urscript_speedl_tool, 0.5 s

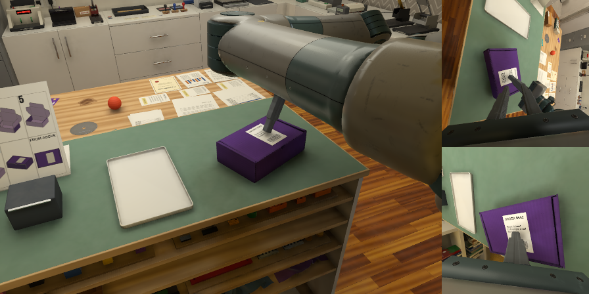R 134 566 963, -37 86 -35, 82 47 31, 0. L 202 406 882, -44 76 47, -52 -65 55, 34. Base. Camera 662, -2 55 84, 100 3 0

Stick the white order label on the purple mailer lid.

speedl(in_tool([-0.009, -0.006, -0.012, 0.00, 0.00, 0.00]), a=5) # right
rq_move(255) # right
speedl(in_tool([0.000, 0.000, 0.000, 0.00, 0.00, 0.00]), a=5) # left
rq_move(188) # left
set_base([0.000, 0.000, 0.000])
